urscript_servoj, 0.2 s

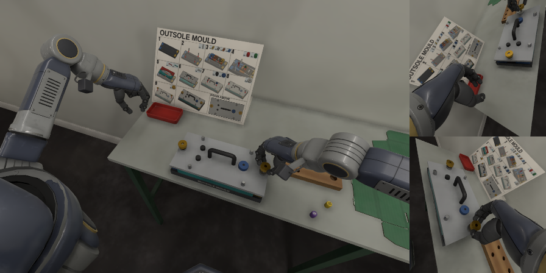R joints 41 87 -104 107 65 -40 33, 461 -35 93, -1 8 -100, 71 71 5, 22, tips 15 28 124, 24 65 125, 6 65 125, -10 43 56, -22 42 51. L joints 72 65 -55 79 84 -92 -47, 485 401 163, 0 0 -100, -71 71 0, 24, tips 15 -27 125, 23 -66 125, 7 -66 125, -10 -40 66, -21 -39 59. Torso joints 569. Base. Camera 106 27 605, 60 22 -77, 34 -94 0
servoj([0.7095, 1.5210, -1.8235, 1.8593, 1.1389, -0.6916, 0.5783]) # right
rq_move(197) # right
set_thumb([0.015, 0.028, 0.124]) # right
set_index([0.024, 0.065, 0.125]) # right
set_middle([0.006, 0.065, 0.125]) # right
set_ring([-0.010, 0.043, 0.056]) # right
set_little([-0.022, 0.042, 0.051]) # right
servoj([1.2494, 1.1285, -0.9513, 1.3840, 1.4690, -1.5973, -0.8139]) # left
rq_move(192) # left
set_thumb([0.015, -0.027, 0.125]) # left
set_index([0.023, -0.066, 0.125]) # left
set_middle([0.007, -0.066, 0.125]) # left
set_ring([-0.010, -0.040, 0.066]) # left
set_little([-0.021, -0.039, 0.059]) # left
set_torso([0.569])
set_base([0.000, 0.000, 0.0000])

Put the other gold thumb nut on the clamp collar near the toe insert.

servoj([0.7072, 1.5194, -1.8212, 1.8644, 1.1309, -0.6966, 0.5878]) # right
rq_move(235) # right
set_thumb([0.016, 0.037, 0.122]) # right
set_index([0.023, 0.061, 0.124]) # right
set_middle([0.006, 0.061, 0.123]) # right
set_ring([-0.011, 0.043, 0.056]) # right
set_little([-0.021, 0.041, 0.052]) # right
set_little([-0.022, -0.039, 0.059]) # left
set_base([0.000, 0.000, -0.0001])
